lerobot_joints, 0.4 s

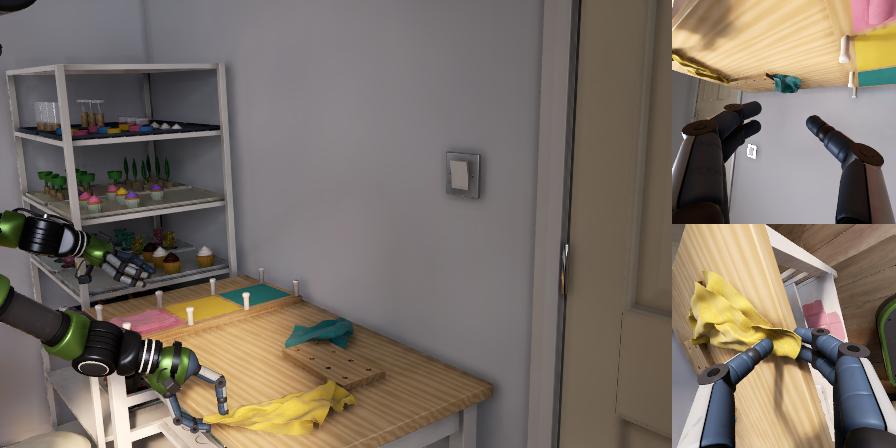R joints -6 -28 78 -126 -33 -46, 338 -287 798, 48 -26 -84, -81 24 -54, 22, tips 0 -20 145, 12 19 146, -12 19 147. L joints -21 -37 108 -78 -27 -22, 389 124 962, 71 -50 -50, 58 81 0, 50, tips 0 34 146, 12 -33 147, -12 -33 147. Torso joints 802. Base. Camera -134 -1303 1383, 59 78 -21, 80 -60 -3
{"right_j1.pos": -5.9, "right_j2.pos": -28.2, "right_j3.pos": 78.2, "right_j4.pos": -125.6, "right_j5.pos": -33.2, "right_j6.pos": -46.5, "right_grip.pos": 18, "right_thumb_x.pos": 0.0, "right_thumb_y.pos": -20.4, "right_thumb_z.pos": 145.4, "right_index_x.pos": 11.5, "right_index_y.pos": 18.7, "right_index_z.pos": 146.3, "right_middle_x.pos": -11.5, "right_middle_y.pos": 19.3, "right_middle_z.pos": 146.5, "left_j1.pos": -20.7, "left_j2.pos": -36.6, "left_j3.pos": 107.6, "left_j4.pos": -77.6, "left_j5.pos": -27.5, "left_j6.pos": -22.0, "left_grip.pos": 39, "left_thumb_x.pos": 0.0, "left_thumb_y.pos": 33.8, "left_thumb_z.pos": 145.8, "left_index_x.pos": 11.5, "left_index_y.pos": -32.8, "left_index_z.pos": 146.9, "left_middle_x.pos": -11.5, "left_middle_y.pos": -33.2, "left_middle_z.pos": 146.7, "t1.pos": 802.0, "forward.pos": 0.0, "left.pos": 0.0, "turn_left.pos": 0.0}

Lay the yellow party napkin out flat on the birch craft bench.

{"right_j1.pos": -5.9, "right_j2.pos": -28.3, "right_j3.pos": 78.4, "right_j4.pos": -125.4, "right_j5.pos": -33.2, "right_j6.pos": -46.7, "right_grip.pos": 10, "right_thumb_x.pos": 0.0, "right_thumb_y.pos": -15.9, "right_thumb_z.pos": 145.4, "right_index_x.pos": 11.5, "right_index_y.pos": 14.7, "right_index_z.pos": 146.3, "right_middle_x.pos": -11.5, "right_middle_y.pos": 14.8, "right_middle_z.pos": 146.5, "left_j1.pos": -20.6, "left_j2.pos": -36.6, "left_j3.pos": 107.6, "left_j4.pos": -77.5, "left_j5.pos": -27.5, "left_j6.pos": -22.1, "left_grip.pos": 39, "left_thumb_x.pos": 0.0, "left_thumb_y.pos": 33.9, "left_thumb_z.pos": 145.7, "left_index_x.pos": 11.5, "left_index_y.pos": -32.5, "left_index_z.pos": 146.8, "left_middle_x.pos": -11.5, "left_middle_y.pos": -33.3, "left_middle_z.pos": 146.6, "t1.pos": 802.0, "forward.pos": 0.0, "left.pos": 0.0, "turn_left.pos": 0.0}
